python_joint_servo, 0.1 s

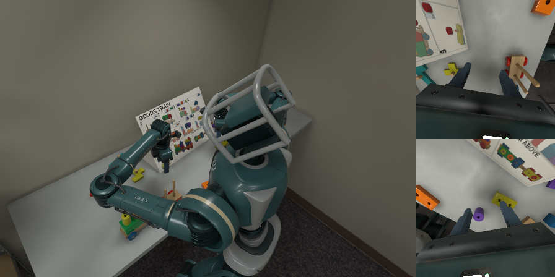R joints 111 82 -107 132 -85 91 13, 318 -318 135, 0 0 -100, 60 -80 0, 63. L joints 87 17 -84 101 -92 96 -31, 401 3 131, 0 0 -100, -90 44 0, 65. Torso joints 405. Base. Camera -111 532 938, 37 -65 -66, -83 -55 8
right.servo_j([1.937, 1.438, -1.866, 2.306, -1.487, 1.588, 0.219])
right.gripper.move(0.063)
left.servo_j([1.521, 0.290, -1.457, 1.770, -1.600, 1.675, -0.549])
left.gripper.move(0.065)
torso.move(0.405)
base.move(0.000, 0.000, 0.000)

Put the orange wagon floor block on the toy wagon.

right.servo_j([1.906, 1.569, -1.858, 2.213, -1.543, 1.610, 0.098])
left.servo_j([1.490, 0.194, -1.487, 1.829, -1.631, 1.650, -0.396])
